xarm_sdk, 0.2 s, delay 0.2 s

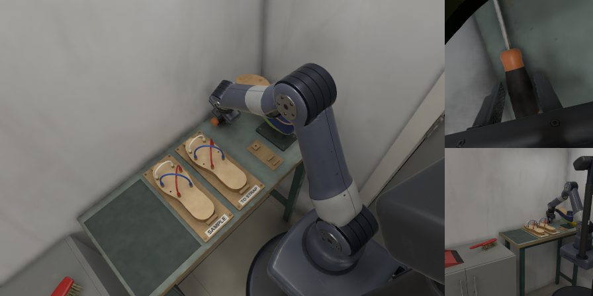R 604 -107 24, 36 -24 -90, -93 3 -38, 41. Base. Camera 56 363 884, 43 -35 -83, -70 -71 -7
arm.set_servo_cartesian([604.3, -106.9, 24.2, -157.4, -12.2, -96.9])
arm.set_gripper_position(313)
base.move(0.0, 0.0, 0.0)

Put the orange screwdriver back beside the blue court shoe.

arm.set_servo_cartesian([603.3, -106.9, 26.3, -157.4, -12.3, -96.9])
arm.set_gripper_position(332)
